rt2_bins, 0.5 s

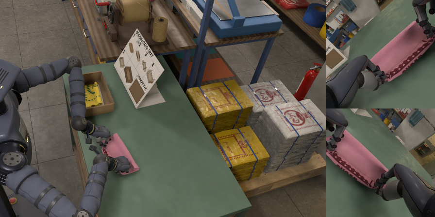R 506 -154 869, 3 3 -100, 93 35 4, 0, tips 15 36 125, 25 49 125, 8 52 125, -10 43 56, -22 42 51. L 469 29 856, 3 -2 -100, -100 -5 -3, 0, tips 14 -43 123, 23 -48 125, 6 -51 124, -10 -40 61, -21 -39 55. Base. Camera 245 -1033 2270, 31 62 -72, 93 -34 11

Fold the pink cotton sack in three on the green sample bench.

0 128 128 134 128 128 128 255 128 128 128 128 128 128 128 128 128 128 128 128 128 128 128 128 128 138 128 128 128 255 129 120 124 127 132 126 128 132 125 128 127 126 127 127 126 128 128 128
